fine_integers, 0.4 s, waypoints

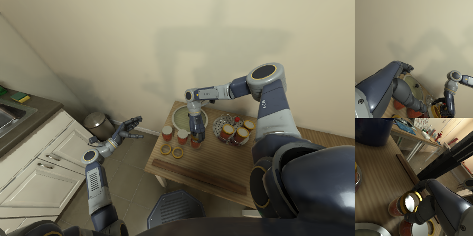R 420 -214 139, 0 0 -100, -100 1 0, 63, tips 15 8 124, 25 85 125, 6 86 125, -10 42 56, -22 42 51. L 481 91 235, 4 -100 -7, -100 -4 0, 96, tips 15 12 123, 21 -106 124, 4 -106 126, -12 -107 122, -27 -103 103. Base. Camera 107 -18 745, 60 -14 -79, -23 -97 0
41987,-21395,13894,-22094,22318,87,6297,1453,773,12447,2487,8509,12532,626,8630,12509,-966,4229,5594,-2192,4177,5086,48054,9082,23467,12896,-12392,12002,9600,1483,1224,12256,2117,-10587,12416,399,-10598,12560,-1240,-10686,12150,-2748,-10318,10287,0,0,0

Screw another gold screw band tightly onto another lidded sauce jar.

42013,-21414,13298,-22065,22315,29,4858,1853,4373,11747,2283,6558,12308,590,6743,12112,-975,4246,5583,-2126,4094,5137,48009,9081,23546,12844,-12424,11973,9600,1545,1312,12251,2110,-10536,12479,406,-10712,12557,-1234,-10658,12109,-2817,-10389,10262,16,10,14
